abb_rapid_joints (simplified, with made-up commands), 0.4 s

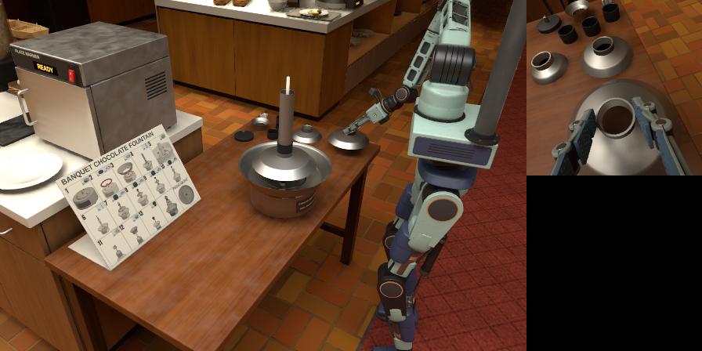R joints 91 67 18 123 -49 -35 -24, 323 -367 103, 68 -18 -71, -26 -97 0, 52. Torso joints 450. Base. Camera 151 1313 923, 27 -80 -54, -95 -33 1
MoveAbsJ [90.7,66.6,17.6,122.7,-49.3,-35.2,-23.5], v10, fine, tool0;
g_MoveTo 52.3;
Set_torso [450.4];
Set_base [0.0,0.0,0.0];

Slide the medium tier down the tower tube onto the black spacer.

MoveAbsJ [89.1,58.6,20.0,128.4,-46.9,-33.6,-21.9], v150, fine, tool0;
g_MoveTo 37.8;
